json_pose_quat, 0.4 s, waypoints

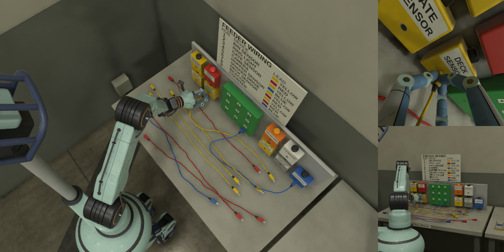R 675 70 70, 87 -32 -37, -13 -88 47, 5, tips 0 -14 146, 3 2 141, -10 9 145. Base. Camera 96 -373 1343, 28 28 -92, 63 -78 -5
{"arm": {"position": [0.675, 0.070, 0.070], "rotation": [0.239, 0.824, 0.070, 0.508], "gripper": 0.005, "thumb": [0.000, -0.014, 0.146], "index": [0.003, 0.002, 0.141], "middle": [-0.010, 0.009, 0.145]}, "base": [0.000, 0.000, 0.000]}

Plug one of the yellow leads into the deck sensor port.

{"arm": {"position": [0.685, 0.067, 0.069], "rotation": [0.239, 0.824, 0.070, 0.509], "gripper": 0.000, "thumb": [0.000, 0.004, 0.136], "index": [-0.007, -0.005, 0.133], "middle": [0.009, -0.008, 0.130]}}
